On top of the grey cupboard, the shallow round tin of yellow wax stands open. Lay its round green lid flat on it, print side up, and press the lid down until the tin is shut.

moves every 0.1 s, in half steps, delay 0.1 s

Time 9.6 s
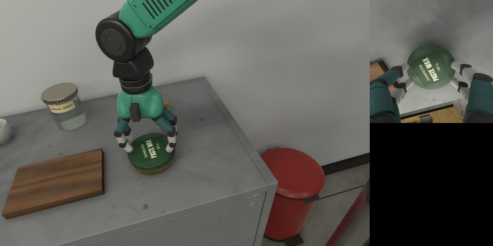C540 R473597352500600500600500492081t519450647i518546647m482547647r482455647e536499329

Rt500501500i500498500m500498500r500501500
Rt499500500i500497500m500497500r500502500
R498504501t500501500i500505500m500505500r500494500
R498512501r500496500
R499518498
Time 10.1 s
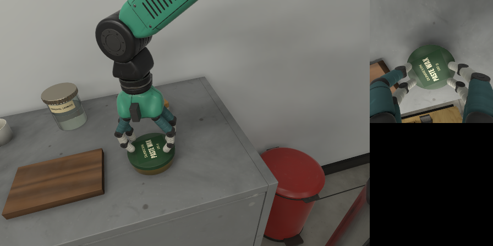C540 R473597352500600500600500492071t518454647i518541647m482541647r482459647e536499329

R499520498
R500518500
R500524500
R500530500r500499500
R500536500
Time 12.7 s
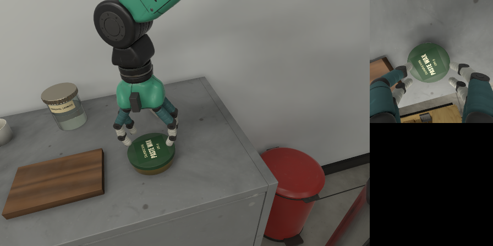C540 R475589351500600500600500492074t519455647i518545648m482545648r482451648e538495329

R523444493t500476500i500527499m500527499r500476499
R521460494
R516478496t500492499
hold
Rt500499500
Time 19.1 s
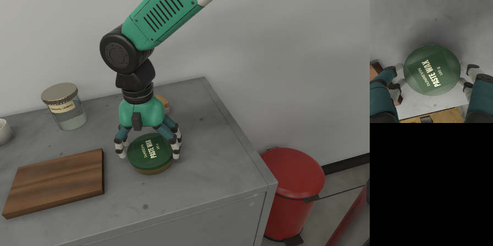C540 R472602352498600501600502493115t519435647i518565647m482565647r482435648e535501329

R500494500t500502500i500496500
R500490500t500506499i500497499m500498499r500503499
R500488500t500505499i500503499m500497499r500502499
R500490500m500496499r500503499
Rt500503500i500504500r500503500
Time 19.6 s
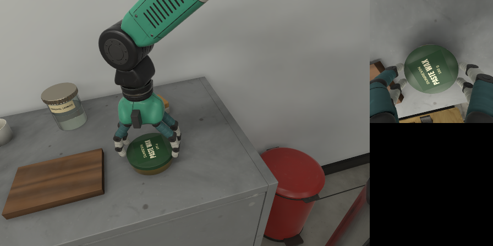C540 R472600352498600501600502493108t519440646i518563647m482561647r482439647e535500329

Rt500500501i500495501m500498501
Rt500499500i500498500m500499500r500501500
Rt500501500i500495500
Rt500498500i500501500m500505500r500496500
Rt500486500i500512500m500516500r500484500
Rr500485500
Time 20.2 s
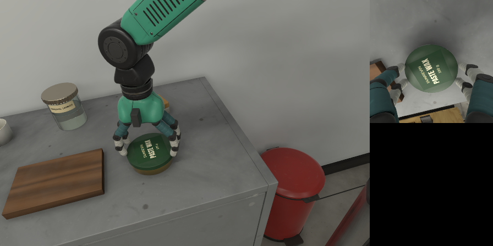C540 R472600352498600501600502493105t519440647i518561647m482559647r482441647e535500329

hold
hold
hold
hold
R500508500
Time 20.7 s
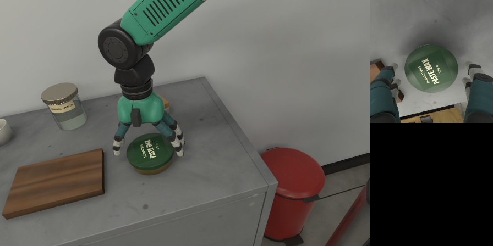C540 R472600352498600501600502493126t519426646i518574647m482574646r482426647e535500329

R498520501t500502500i500498500m500497500r500503500
R498520501t500513500i500488500m500488500r500512500
Rm500488500
Rt500510500i500489500m500489500r500510500
Rt500499500i500500501m500499500r500500501
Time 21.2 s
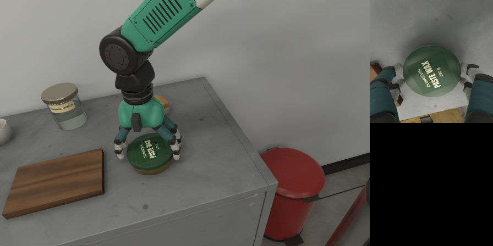C540 R472603352498600501600502493111t519437647i518564647m482564647r482436647e534502330

Rt500501502i500495502m500494502r500504502
Rt500505503i500490503m500490503r500510503
R500498500t500505502m500489503r500510502
R500494500t500507501i500488501m500488502r500511501
R500490500m500488501
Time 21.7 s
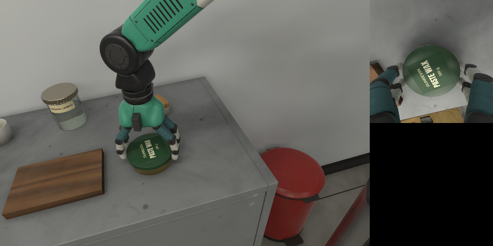C540 R472603352498600501600502493108t519437648i518561648m482561648r482439649e535502330

R500486500
R500488500i500490501m500489501r500512501
Rm500490501
hold
hold
R500504500
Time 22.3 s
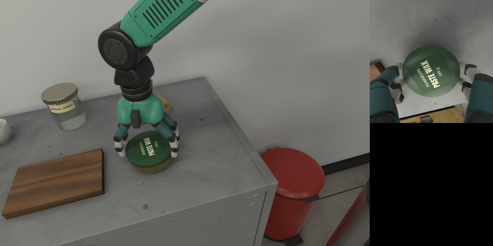C540 R472601352498600501600502493107t519437648i518561648m482561647r482439648e535501329

R500510500
R500512500
R502512499t499505500i500492501m500492501r500508501
Rt500502500i500497500m500497500r500503500
Rt500499500i500501500m500501500r500499500
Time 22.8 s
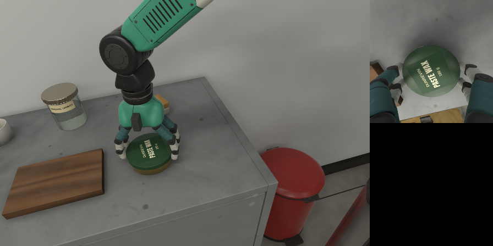C540 R472603352498600501600502493108t519437648i518561648m482561647r482439648e535502330

Rt500497500i500504500m500503500r500497500
R500502500t500495501i500505501m500505501r500495501
Rt500492500i500510500m500511500r500490500
Rt500492499
Ri500506499r500495499
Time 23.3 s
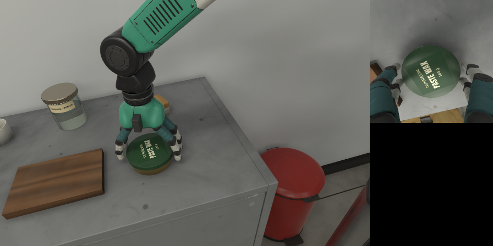C540 R472603352498600501600502493125t519429648i518570648m482570647r482429648e534502330

hold
hold
hold
hold
R500484500
R500464500
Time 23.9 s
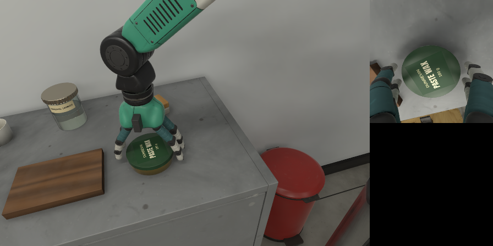C540 R472603352498600501600502493126t519425646i518574647m482574647r482427647e534502330

R506438498
R513420495
R522414491
R528422489
R528442489
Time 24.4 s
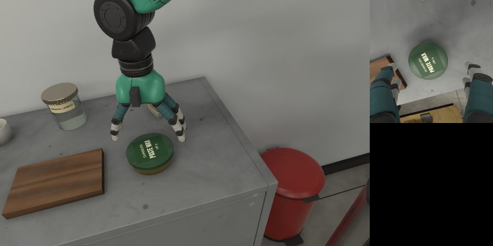C540 R475586351498600501600502493126t519425646i518574647m482574647r482427647e540492328

R522462491
R513480495
hold
hold
hold
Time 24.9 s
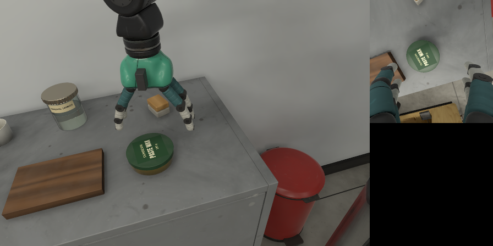C540 R479578349498600501600502493126t519425646i518574647m482574647r482427647e545484326

hold
hold
hold
hold
hold
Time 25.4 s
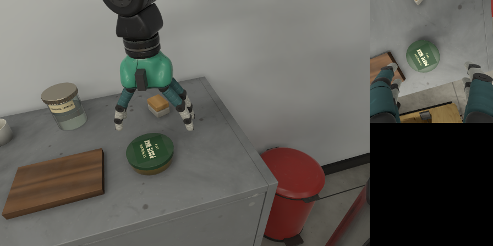C540 R479578349498600501600502493126t519425646i518574647m482574647r482427647e545484326

hold
hold
hold
hold
hold
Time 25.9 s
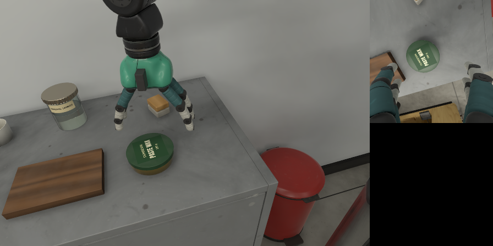C540 R479578349498600501600502493126t519425646i518574647m482574647r482427647e545484326

done
